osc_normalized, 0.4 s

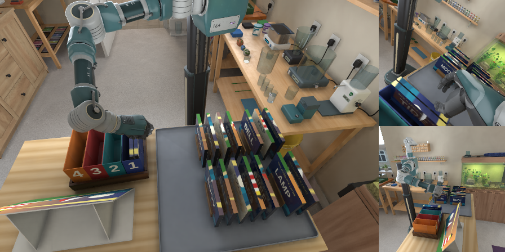R 364 -455 188, -13 8 -99, 0 100 8, 29, tips 14 25 124, 24 69 125, 6 69 126, -10 43 60, -21 40 55. Base. Camera 844 -474 757, -60 27 -76, 40 92 1

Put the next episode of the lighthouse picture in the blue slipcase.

[0.258, 0.233, 0.007, -0.015, 0.002, 0.696, 0.34, 0.000, 0.000, 0.000, 0.000, 0.000, 0.000, 0.000, 0.000, 0.000, 0.000, -0.014, 0.029, -0.001, -0.002, 0.007, 0.000, 0.000, 0.000]
